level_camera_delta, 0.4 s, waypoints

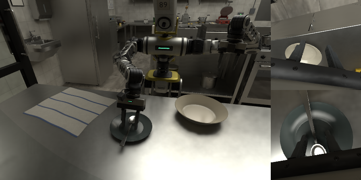R -29 433 478, -10 92 -37, -97 0 26, 45. L 457 268 720, -10 99 -13, 79 0 -61, 52. Camera 453, -1 48 88, 100 1 0

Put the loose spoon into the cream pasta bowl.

R500500500500500500455 L500500501500499500500
